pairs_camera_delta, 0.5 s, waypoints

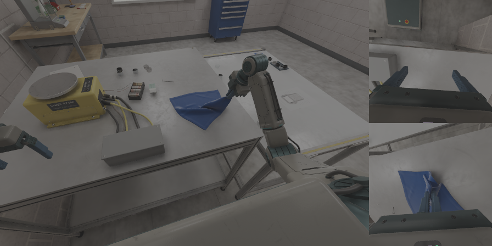R 224 -138 734, -18 38 91, 19 92 -34, 4. L -474 108 433, 0 65 76, -96 21 -18, 110. Camera 1490, 0 -65 -76

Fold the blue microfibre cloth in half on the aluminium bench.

R: position x=-14 y=-41 z=+36 rotation rx=+4.0 ry=+0.4 rz=-19.3 grip=-4 | L: position x=+0 y=+0 z=+0 rotation rx=+0.1 ry=+0.0 rz=+0.0
